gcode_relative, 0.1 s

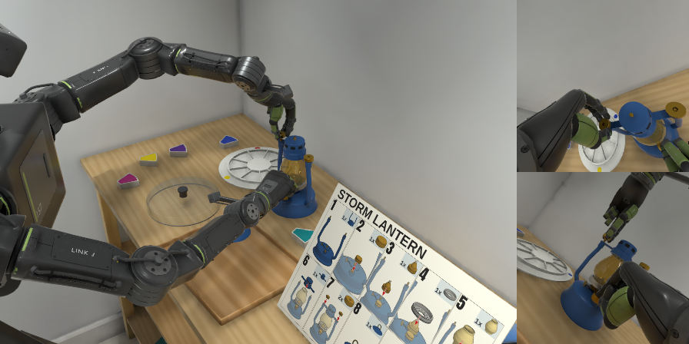R 616 219 68, 42 56 -72, 43 57 70, 0, tips 21 44 81, 17 47 124, 6 44 74, -10 40 66, -22 38 60. L 624 315 194, 0 0 -100, -72 -70 0, 15, tips 14 -30 124, 23 -58 125, 5 -62 125, -10 -43 56, -22 -42 51. Base. Camera 482 -962 870, 5 85 -53, 100 -7 -2

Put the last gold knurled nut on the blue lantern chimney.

T2 G91 G1 X0.0 Y0.4 Z0.5 A0.0 B0.0 C0.0 S0.3
